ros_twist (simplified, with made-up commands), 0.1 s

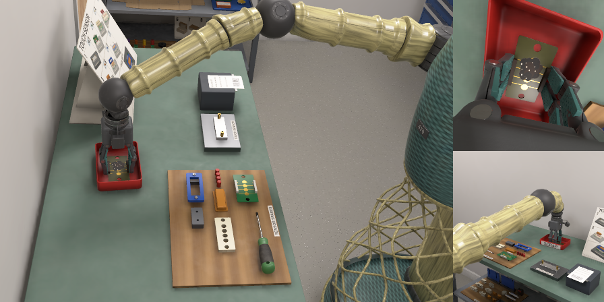R 1017 -116 22, 0 0 -100, -100 -2 0, 57. Base. Camera 1035 1084 1066, -20 -75 -63, -98 18 10

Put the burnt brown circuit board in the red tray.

twist: {linear: {x: 0.000, y: 0.000, z: 0.000}, angular: {x: 0.00, y: 0.00, z: 0.00}}
gripper: {position: 0.072}
cmd_vel: {linear: {x: 0.000, y: 0.000}, angular: {z: 0.00}}
